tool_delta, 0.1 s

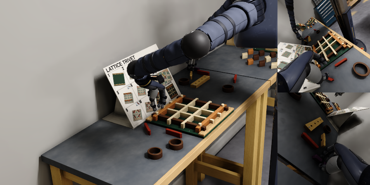R 279 844 2308, -15 99 9, -54 0 -84, 17, tips 15 31 125, 24 63 126, 6 63 125, -10 40 66, -22 39 59. L 37 724 1532, 0 100 0, -63 0 -78, 23, tips 15 -28 124, 24 -66 126, 6 -66 126, -10 -40 66, -21 -39 59. Base. Camera 866, -2 39 92, 100 6 0

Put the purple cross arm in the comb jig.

R500500500500500500491t500506500i500494500m500495500r500500500l500500500 L500500500500500500501t500500500i500500500m500499500r500499500l500500499 B500500500
